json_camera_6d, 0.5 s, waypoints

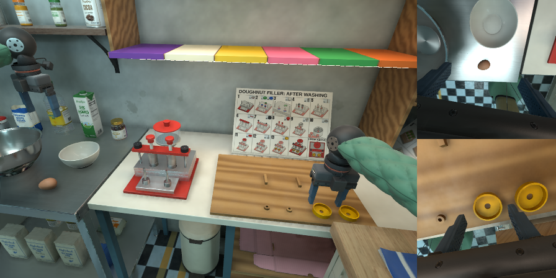R 355 188 669, 0 87 49, 99 7 -11, 68. L -556 -95 736, -1 87 49, 95 17 -28, 110. Base. Camera 551, 1 -87 -49
{"right": {"position": [0.355, 0.188, 0.669], "rotation": [0.133, -0.487, 0.863, 0.991, 0.069, -0.114], "gripper": 0.068}, "left": {"position": [-0.556, -0.095, 0.736], "rotation": [0.324, -0.458, 0.828, 0.946, 0.165, -0.279], "gripper": 0.110}, "base": [0.000, 0.000, 0.000]}

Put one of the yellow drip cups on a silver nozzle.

{"right": {"position": [0.356, 0.219, 0.685], "rotation": [0.132, -0.488, 0.863, 0.991, 0.068, -0.113], "gripper": 0.068}, "left": {"position": [-0.556, -0.095, 0.736], "rotation": [0.324, -0.458, 0.828, 0.946, 0.165, -0.279], "gripper": 0.110}, "base": [0.000, 0.000, 0.000]}
